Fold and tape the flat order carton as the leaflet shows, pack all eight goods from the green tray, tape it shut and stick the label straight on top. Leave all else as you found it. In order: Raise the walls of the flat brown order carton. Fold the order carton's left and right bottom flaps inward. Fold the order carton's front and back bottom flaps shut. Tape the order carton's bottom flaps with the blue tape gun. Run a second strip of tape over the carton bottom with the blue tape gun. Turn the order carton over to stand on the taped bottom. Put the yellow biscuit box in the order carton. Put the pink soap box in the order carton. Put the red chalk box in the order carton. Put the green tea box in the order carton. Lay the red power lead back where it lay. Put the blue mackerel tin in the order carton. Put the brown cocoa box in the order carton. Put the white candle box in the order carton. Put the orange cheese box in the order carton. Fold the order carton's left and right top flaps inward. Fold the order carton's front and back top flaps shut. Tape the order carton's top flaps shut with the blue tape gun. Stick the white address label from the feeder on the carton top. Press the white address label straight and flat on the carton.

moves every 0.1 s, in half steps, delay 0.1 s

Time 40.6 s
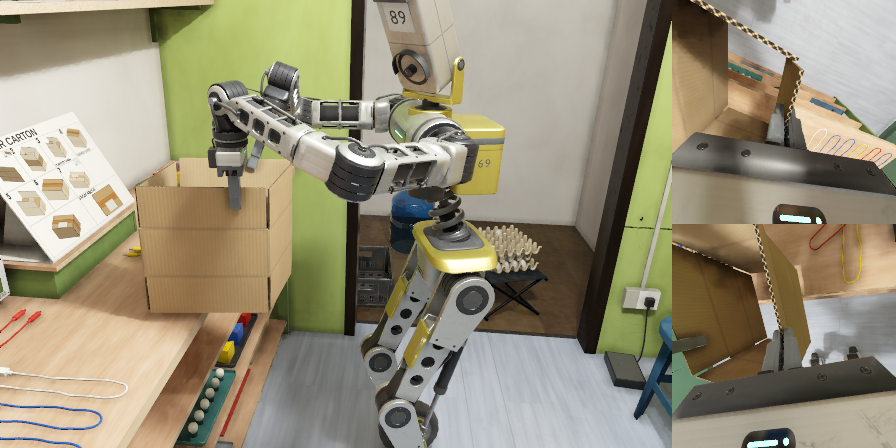C523 R446594562467590474497527596003e467578640 L444600512501600502504502400003e502569475

R506504501499514497500e500490500 L503502490495512497500e502488501
R506504501499514497500 L503502490494510499500
R503500502500512500500 L505500491496510500500e506486497
R504500500500512500500 L505500491497510501500
R504500500500510500500 L505502491497508501500
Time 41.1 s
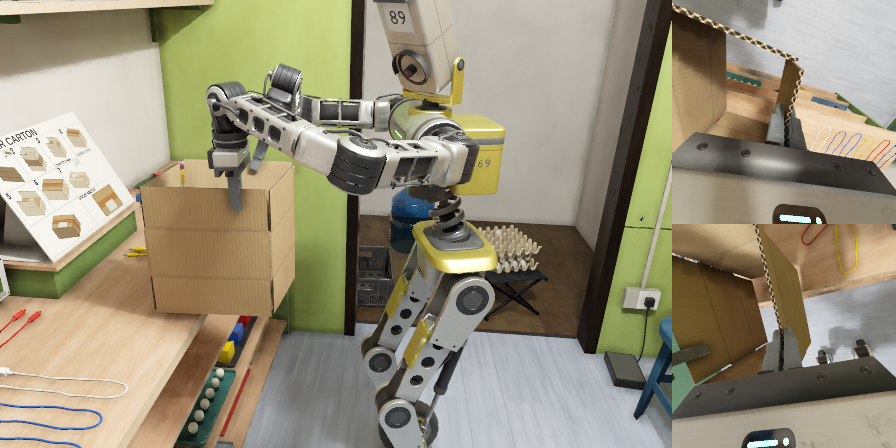C523 R447595561466591476508529595003e467576640 L445600510503600500493500400003e503566475

R502500501500508500500e501480498 L505502491497506501500
R498498503502508501500 L507500492497506501500e507496495
R497498505502508501500e501482498 L506498494
R495498504 L507500495496502500500
R493500505500504500500 L507502495
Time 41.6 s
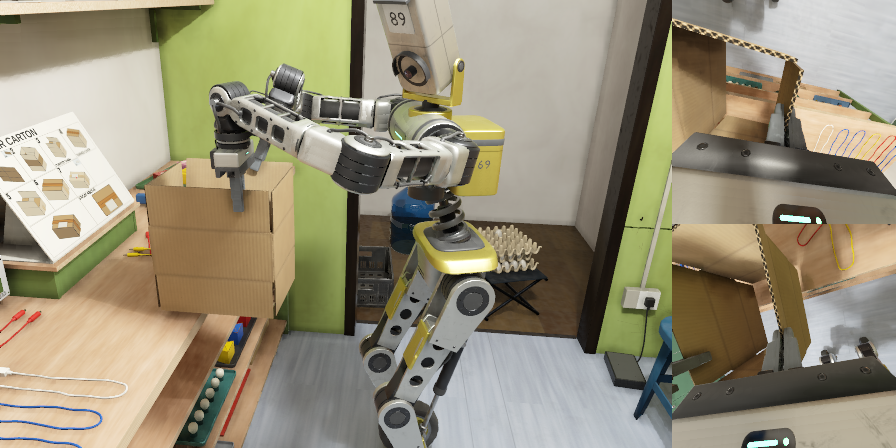C523 R447595561464591478514529595003e467573639 L447600509503600500487500401003e505566473

L506502494497500501500
L503502495497500501500
hold
hold
hold
R495500504504502498500 L504500498
